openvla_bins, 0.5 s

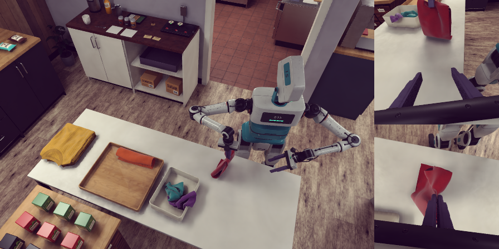R 285 224 1792, 12 67 73, 92 20 -34, 3. L 590 290 1818, -76 37 53, 6 -77 64, 77. Base. Camera 1721, -1 -64 -77

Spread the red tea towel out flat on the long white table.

101 107 90 115 163 152 0 128 128 128 128 128 128 152 128 128 128
